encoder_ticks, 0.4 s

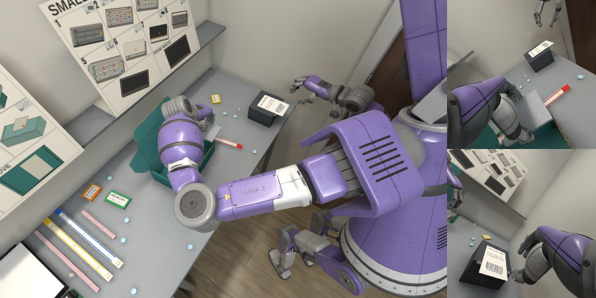R joints 33 12 -33 140 -6 -75 20, 450 -8 1000, 50 18 -85, 80 29 53, 35, tips 15 22 124, 21 72 125, 4 72 125, -12 72 122. L joints 45 73 -19 97 99 -64 -42, 469 365 951, 2 -1 -100, -65 76 -2, 68, tips 14 -4 124, 21 -87 126, 4 -88 125, -13 -88 121. Torso joints 448. Base. Camera -57 508 1620, 51 -21 -83, -38 -93 0
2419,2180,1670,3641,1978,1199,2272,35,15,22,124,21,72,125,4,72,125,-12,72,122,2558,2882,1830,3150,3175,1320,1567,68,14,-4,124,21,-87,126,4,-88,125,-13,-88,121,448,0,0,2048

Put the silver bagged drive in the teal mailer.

2419,2180,1670,3640,1977,1199,2272,35,15,22,124,21,72,125,4,72,125,-12,72,122,2334,3058,1890,3093,3433,1443,1357,53,15,-36,120,21,-71,125,4,-81,124,-13,-81,121,448,0,0,2048
